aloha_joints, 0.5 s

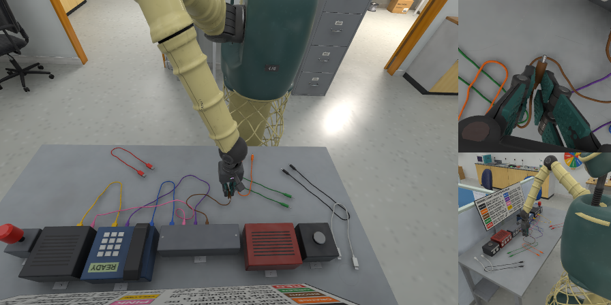R joints 126 19 19 118 -70 -29 58, 627 -181 902, 0 0 -100, 10 -100 0, 11. Torso joints 736. Base. Camera 1024 -234 1593, -64 7 -77, 3 100 6
[2.202, 0.340, 0.338, 2.058, -1.216, -0.505, 1.009, 0.10, 0.736, 0.000, 0.000, 0.000]

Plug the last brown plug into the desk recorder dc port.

[2.123, 0.224, 0.449, 1.945, -1.147, -0.546, 1.049, 0.00, 0.736, 0.000, 0.000, 0.000]
